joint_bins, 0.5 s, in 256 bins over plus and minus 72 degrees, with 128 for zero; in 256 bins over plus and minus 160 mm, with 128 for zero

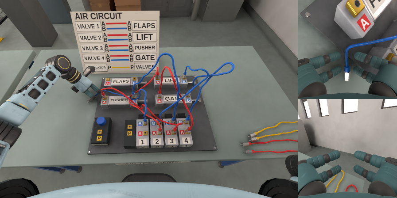R joints -43 5 40 128 126 35 -8, 277 -620 998, 48 -87 0, -87 -48 0, 26, tips 18 -21 109, 19 21 109, -19 21 109, -19 -21 109. L joints 41 41 -41 69 79 -84 59, 521 258 827, -4 -43 -90, -67 -66 34, 26, tips 19 21 109, 19 -21 109, -19 -21 109, -19 21 109. Torso joints 725. Base. Head 0 57. Camera 122 0 1411, 54 0 -84, 0 -100 0

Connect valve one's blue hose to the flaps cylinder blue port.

128 128 128 128 128 128 128 60 128 128 128 128 128 128 128 128 128 128 128 128 128 128 128 128 128 128 128 43 128 124 128 128 132 128 128 131 129 128 124 128 128 128 128 128 128 128
